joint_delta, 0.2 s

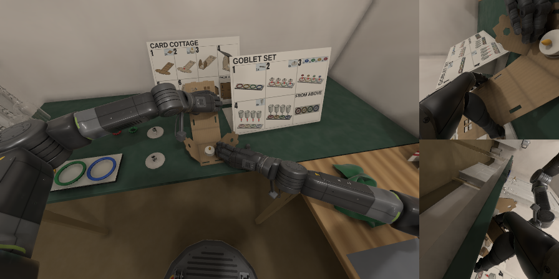R joints 62 54 -81 122 -2 -18 -13, 507 -66 16, 92 21 -34, -22 98 1, 96, tips 15 -12 123, 21 108 123, 4 106 125, -12 107 121, -28 105 102. L joints 90 36 -81 101 49 -46 -17, 633 57 100, 70 13 -70, -20 98 -2, 96, tips 15 18 119, 21 -110 122, 4 -109 124, -13 -109 120, -28 -102 104. Torso joints 178. Base. Head 3 40. Camera 162 4 474, 64 4 -77, 5 -100 -1

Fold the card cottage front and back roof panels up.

R505499491500504496495500t500500500i505507496m500500500r500500500l500500500 L496504503515475497513500t497495501i499506502m500503500r500503501l500500500 B500500500
